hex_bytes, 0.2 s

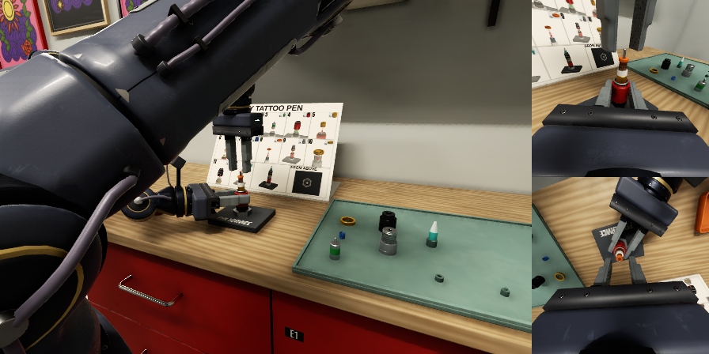R -65 153 606, 0 100 0, -82 0 57, 31. L -63 228 605, 92 9 39, 39 0 -92, 29. Base. Camera 288, -1 29 96, 100 3 0

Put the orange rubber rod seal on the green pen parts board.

80C7FF864800800800C41800800800800800800FFF800800800
